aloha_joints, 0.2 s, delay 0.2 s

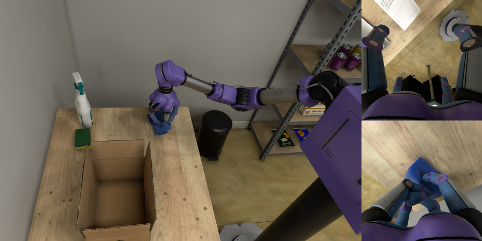R joints 27 38 88 109 -155 153, 572 -491 48, -1 9 -100, 7 -99 -9, 0, tips 0 21 147, 17 0 181, 0 -24 104, -17 0 181. L joints -1 137 118 -70 81 -93, 444 406 299, 0 0 -100, 0 -100 0, 195, tips 0 110 179, 110 0 179, 0 -110 179, -110 0 179. Camera 781 300 940, -24 -64 -73, -97 21 13
[-0.025, 2.393, 2.055, -1.224, 1.419, -1.629, 1.00, 0.000, 0.110, 0.179, 0.110, 0.000, 0.179, 0.000, -0.110, 0.179, -0.110, 0.000, 0.179, 0.471, 0.655, 1.531, 1.904, -2.714, 2.676, 0.00, 0.000, 0.021, 0.147, 0.017, 0.000, 0.181, 0.000, -0.024, 0.104, -0.017, 0.000, 0.181]

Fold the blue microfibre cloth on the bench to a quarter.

[-0.026, 2.394, 2.055, -1.223, 1.418, -1.629, 1.00, 0.000, 0.110, 0.179, 0.110, 0.000, 0.179, 0.000, -0.110, 0.179, -0.110, 0.000, 0.179, 0.480, 0.669, 1.519, 1.941, -2.709, 2.676, 0.00, 0.000, 0.028, 0.138, 0.006, 0.000, 0.176, 0.000, -0.025, 0.111, -0.005, 0.000, 0.176]
